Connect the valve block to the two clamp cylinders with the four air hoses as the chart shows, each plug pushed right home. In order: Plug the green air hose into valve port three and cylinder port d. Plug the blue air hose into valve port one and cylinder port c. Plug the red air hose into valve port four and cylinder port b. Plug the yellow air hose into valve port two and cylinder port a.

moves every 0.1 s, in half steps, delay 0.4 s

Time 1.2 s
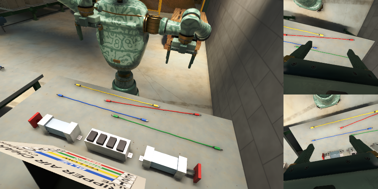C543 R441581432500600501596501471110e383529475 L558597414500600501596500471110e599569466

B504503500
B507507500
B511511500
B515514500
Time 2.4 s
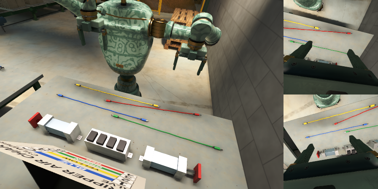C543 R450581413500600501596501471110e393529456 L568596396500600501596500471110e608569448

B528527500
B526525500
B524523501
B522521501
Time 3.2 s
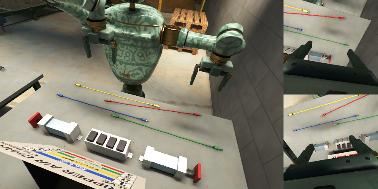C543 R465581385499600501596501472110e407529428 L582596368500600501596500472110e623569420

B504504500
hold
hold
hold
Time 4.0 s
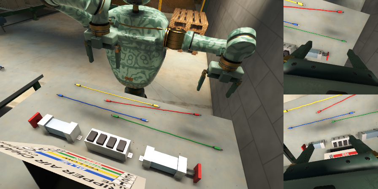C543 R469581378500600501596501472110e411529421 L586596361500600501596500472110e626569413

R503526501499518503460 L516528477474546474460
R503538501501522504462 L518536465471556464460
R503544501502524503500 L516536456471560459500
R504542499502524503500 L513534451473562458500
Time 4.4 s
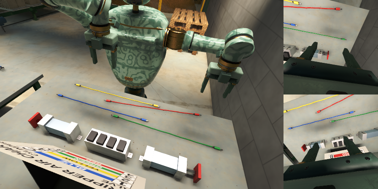C543 R469582378499600500595501468067e410529421 L587599359505600493592492461070e627570415

R506542501501524504500 L509530448473564455500
R504542502501524504500 L507528448475562454500
R503542501499524503500 L505528446477562453500
R503542501499524503500 L502528444478562452500
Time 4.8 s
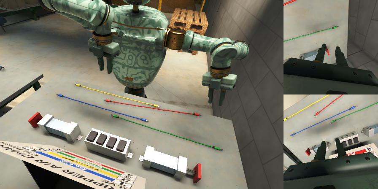C543 R469591378496600502588504452029e412533418 L591607350525591467560459431030e628571418

R503542501499524503500 L500526445478560452500
R504542502499524503500 L498524446480560451500
R504544502499524503500 L498524446479560449500
R503542501499524503500 L498522446480560451500
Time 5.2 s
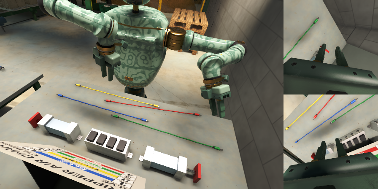C543 R470601378493600502577507437029e413538415 L592613338532574440506436424030e629572419

R503542501499524503500 L498522449482560450500
R504542502499524503500 L497522452482560450500
R504542502499526503500 L497522454483560449500
R504540502499526503500 L499520455483560449500
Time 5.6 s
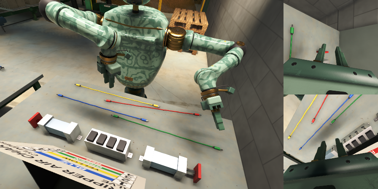C543 R471610378491600504564508424029e414543412 L592618326524553419450435443030e629573421

R504542502499524503500 L498518456485560448500
R504542502498524504500 L499516458487560447500
R504542502497524502500 L500514460489560447500
R504540502498522501500 L500512464492556451500
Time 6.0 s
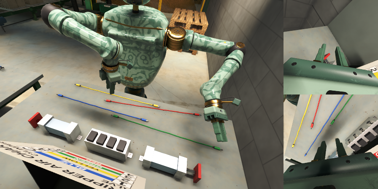C543 R472619378490599505548509413029e415548409 L592623316502538407411458481030e629574421

R501528502498516501500 L502508477496538464500
R499514503498510501500 L505502492500520481500
R499506503498506501500 L504498499502512489500
R501506502500504500500 L503496501501512490500
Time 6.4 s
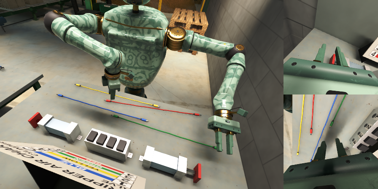C543 R473629379489599506532509406029e416554407 L591627307475536410403496525030e628576417

R501508502500504500500 L499496498499512491500
R501508502500504500500 L502498499501510490500
R501508502500504500500 L507500500502510489500
R501508502498506501500 L506500501504510488500
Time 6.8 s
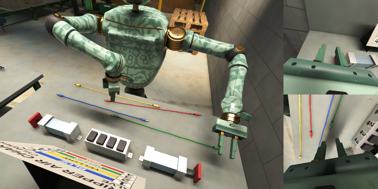C543 R473631379488599506526509404029e417555406 L592627306468539414408507538030e628576417

R500508500498506501500 L503500501502510489500
R500508500500506500500 L504498502503514486500
R501520502498512501500 L513498516509528473500
R503534505497520502500 L526498533514544455500
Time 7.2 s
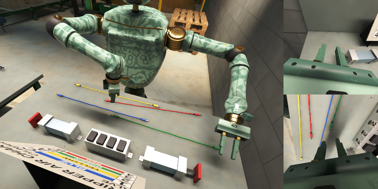C543 R473633379488599506523508403029e417557406 L593627305464543417412514545030e628576416

R503542505497524502500 L536500548517552446500
R502542503497526502500 L538506554521554441500
R502542503498526501500 L537538557526550440500
R502542503497524502500 L538574561528548441500
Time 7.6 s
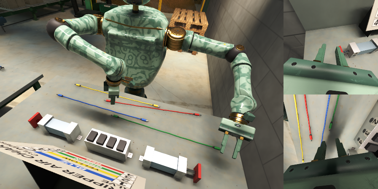C543 R473638379488599506513507401029e418560405 L596627309458556428427527563030e628575417

R504542502497524502500 L538592561530546440500
R505542504497526502500 L542594564532548439500e490508473
R503542505496526501500 L542590564533548440500e488506470
R502540503494524502500 L541584559532548443500e485502467
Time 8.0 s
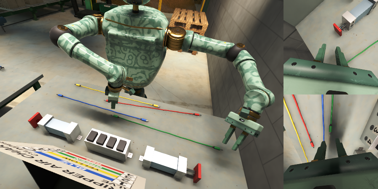C543 R474647380487599506494506400029e419567404 L604635321466583456471535589030e628574416

R501530504496518501500 L528562539528540451500e479504461
R502518503496512501500 L514534515523528461500e475502459
R501508502 L502516503514514477500e480500465
R501502502498502501500
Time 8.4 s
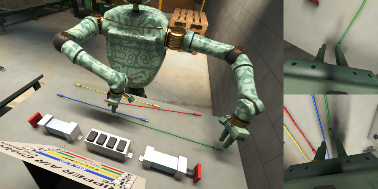C543 R475657381487599506475502403029e421573403 L613654334497599485517515597030e625576410

L499500503502502499500
hold
L500500500
hold
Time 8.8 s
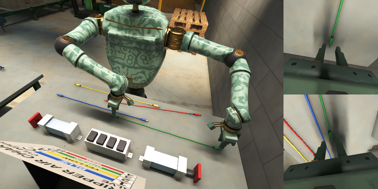C543 R475659381487599504470500405029e421575403 L615659336513599495531500595030e621576404

R498502501500500500496 L498502501
R500516500 L498516501
R501534497 L497534499
R501544497 L499544498
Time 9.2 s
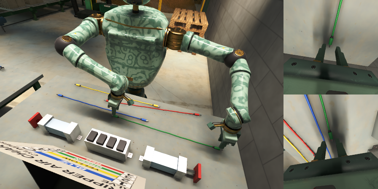C543 R475659381487599504470500405029e421575403 L615659336513599496531500595030e621576403

R502542499 L500544500
R501532502 L498532501
R498522501 L498520501
R500510500 L500510500
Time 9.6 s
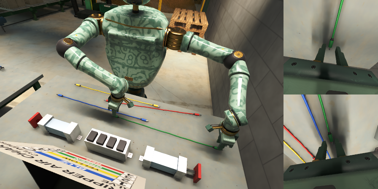C543 R475666380486599505470500405025e422580403 L615666336513599496531500595030e620578401

L501504502500498500500
hold
hold
R498498501500500500474 L498498501500500500470
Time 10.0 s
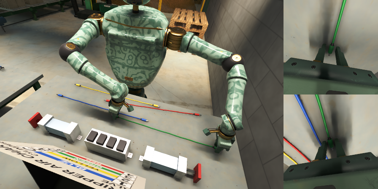C543 R475671380486599504470500405025e423583403 L614671336513599496531500595030e618580400

hold
hold
hold
R500486500 L500486500498502501500
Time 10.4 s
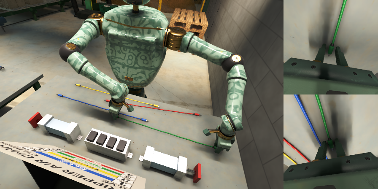C543 R475671380486599504470500405020e423583403 L614671336513599496531500595030e618580399

R498460501500494500500 L497458499500506500500
R490442499500486500500 L485438503500514500500
R479440497500478500500 L464436504500522500500
R467446493500472500500 L440446503500526500500
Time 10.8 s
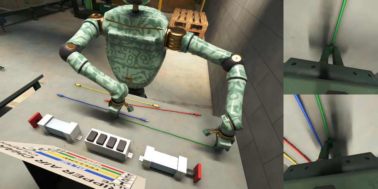C543 R475670380486599504470500405012e423582403 L614670336513599496531500595013e619579400

R452454488500470500500 L418454503500528500500
R444468487500470500500 L402466504500530500500
R442482488501470502500 L393480505502530499500
R439492487501472502500 L392492506502530499500
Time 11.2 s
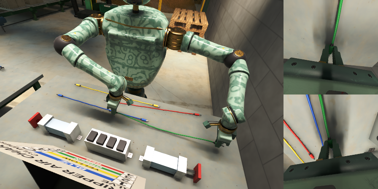C543 R471658379486599502485499401012e418572404 L607658336512599493545500590013e621576403

R439496487500472500500 L390496507500528500500e469494460
R437498488500470500500 L387498509498528501500e460492454
R439498490500470500500e458496523 L391498509500530500500
R440498492500470500500 L391500512501530502500
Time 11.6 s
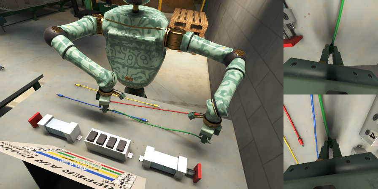C543 R459653376486599499507500400012e409566407 L585653337511599491563499577013e617575398

R441500493500470500500 L393500512501528502500
R439498494498470501500 L391498512501530502500
R440500496500470500500 L390498515500530500500
R440500496500470500500 L391498516498530501500
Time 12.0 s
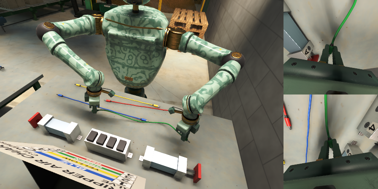C543 R445653374487599496529500404012e399565412 L561653338509599489579499562013e608574388

R440498496500472500500 L393498515499528503500
R442498499499472503500 L394498517501528502500
R443498501499470503500 L393500520500530500500
R443498501500470500500 L393500520500530500500
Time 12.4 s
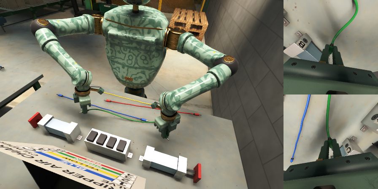C543 R432653372489599493551500414012e391563418 L537653341507599487590499543013e594574378

R442500502500470500500 L395498518498528501500
R443500504500470500500 L394498521498528501500
R445500507500470500500 L396500523501530502500
R448504508498470501500e469512537 L401504524501530502500
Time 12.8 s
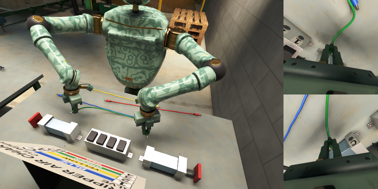C543 R420653372490599491569500427012e384562425 L513653344504599487598499522013e577575370

R451516508498470501500e471526533 L405516524498530501500
R456528510500470500500 L416528521498530501500
R465538509500470500500 L433538518500530500500
R477536505498474501500 L454536513499526503500
